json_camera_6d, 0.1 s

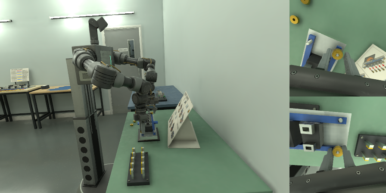R -14 210 1026, 7 97 23, 31 20 -93, 24. L 56 127 1355, 6 97 23, 98 -10 18, 34. Base. Camera 552, -6 -97 -23
{"right": {"position": [-0.014, 0.210, 1.026], "rotation": [0.949, -0.132, 0.287, 0.309, 0.200, -0.930], "gripper": 0.024}, "left": {"position": [0.056, 0.127, 1.355], "rotation": [-0.201, -0.217, 0.955, 0.978, -0.103, 0.182], "gripper": 0.034}, "base": [0.000, 0.000, 0.000]}

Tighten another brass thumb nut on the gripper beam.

{"right": {"position": [-0.014, 0.210, 1.027], "rotation": [0.946, -0.134, 0.294, 0.317, 0.201, -0.927], "gripper": 0.000}, "left": {"position": [0.056, 0.127, 1.355], "rotation": [-0.200, -0.216, 0.956, 0.978, -0.103, 0.182], "gripper": 0.000}, "base": [0.000, 0.000, 0.000]}
